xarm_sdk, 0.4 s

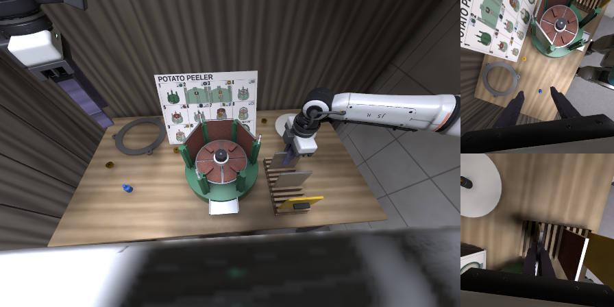R 439 -231 98, 0 0 -100, -100 -2 0, 7. L 451 293 345, 0 0 -100, -86 -51 0, 70. Base. Head -3 56. Camera 141 -4 599, 56 -3 -83, -5 -100 0
right.set_servo_cartesian([438.5, -231.4, 97.9, 179.9, 0.2, -89.0])
right.set_gripper_position(45)
left.set_servo_cartesian([450.6, 292.9, 344.8, -179.9, 0.1, -59.2])
left.set_gripper_position(464)
base.move(0.0, 0.0, 0.0)
head.move(-3.0, 56.0)

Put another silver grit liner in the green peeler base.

right.set_servo_cartesian([439.6, -231.7, 112.4, 180.2, 0.2, -89.1])
right.set_gripper_position(0)
left.set_servo_cartesian([450.7, 292.9, 344.8, -179.9, 0.1, -59.2])
base.move(-0.1, 0.0, 0.0)
head.move(-2.9, 55.9)
